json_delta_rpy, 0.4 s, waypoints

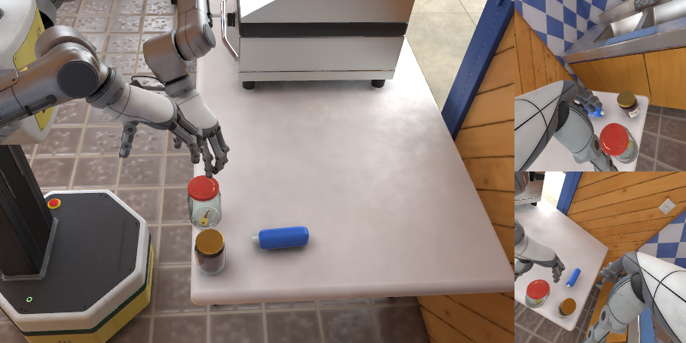R 440 -375 1119, 0 0 -100, 100 0 0, 104, tips 9 -10 133, 25 112 135, 7 113 135, -11 113 131. L 487 -237 944, -9 -10 -99, -71 70 -1, 99, tips 9 10 133, 25 -105 136, 6 -105 135, -11 -105 132. Camera 549 -1000 1752, 7 66 -75, 100 -6 3

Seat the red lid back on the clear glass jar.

{"right": {"position": {"x": 0.1, "y": 0.0, "z": 0.0}, "rotation": {"roll": -0.1, "pitch": -0.1, "yaw": 0.0}}, "left": {"position": {"x": -16.3, "y": 18.8, "z": 21.5}, "rotation": {"roll": 0.3, "pitch": 0.2, "yaw": -0.1}, "grip": 0.91, "thumb": {"thumb_x": 0.2, "thumb_y": -4.9, "thumb_z": 0.6}, "index": {"index_x": -0.1, "index_y": 0.0, "index_z": 0.1}, "middle": {"middle_x": -0.1, "middle_y": 0.5, "middle_z": 0.4}, "ring": {"ring_x": 0.1, "ring_y": -0.4, "ring_z": 0.0}}}
